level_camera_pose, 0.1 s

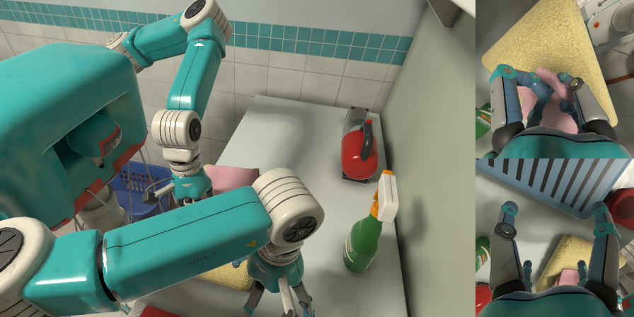R 56 459 196, 0 100 -1, -78 1 62, 126, tips 0 -73 123, 72 0 123, 0 72 123, -72 0 123. L -87 484 366, 9 99 -14, -99 10 3, 7, tips 0 12 127, 19 0 91, 0 -8 120, -20 0 91. Camera 568, 0 66 76, 100 0 0
R514615299500600499422501562126t500500500i500500500m500500500r500500500 L478621342509599486401510503007t500500500i500500500m500500500r500500500

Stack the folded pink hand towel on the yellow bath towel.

L477619340510598486401511506000t500488494i500500501m500511494
